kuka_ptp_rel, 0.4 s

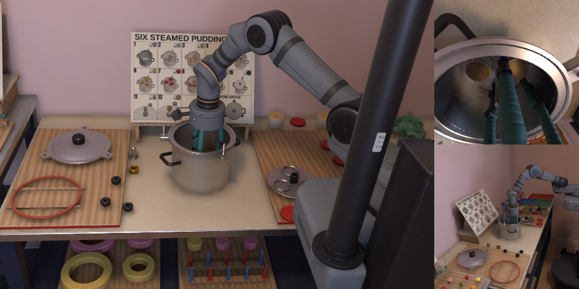R joints -21 -20 58 83 -12 45 83, 534 343 70, 0 0 -100, -80 -59 0, 61. Torso joints 804. Base. Camera -600 474 864, 83 -12 -54, -10 -99 7

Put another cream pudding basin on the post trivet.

PTP_REL {A1 -0.17, A2 -0.07, A3 0.57, A4 -0.02, A5 0.18, A6 -0.65, A7 0.43}
GRIP(59.4)
